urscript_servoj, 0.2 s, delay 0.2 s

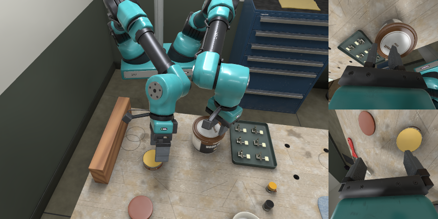R joints -20 55 68 -48 47 -49, 846 -56 121, 47 -11 -87, -88 -11 -46, 94. L joints -15 52 59 -20 73 146, 781 146 133, 3 -2 -100, -82 -57 -1, 30. Camera 1227 -76 694, -69 6 -72, 8 100 1
servoj([-0.3563, 0.9683, 1.1814, -0.8351, 0.8215, -0.8488]) # right
rq_move(0) # right
servoj([-0.2569, 0.9150, 1.0290, -0.3460, 1.2760, 2.5494]) # left
rq_move(173) # left

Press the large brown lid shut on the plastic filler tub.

servoj([-0.3151, 1.0001, 1.1550, -1.0039, 0.7260, -1.2935]) # right
servoj([-0.2769, 0.8920, 1.0939, -0.3585, 1.2633, 2.5854]) # left
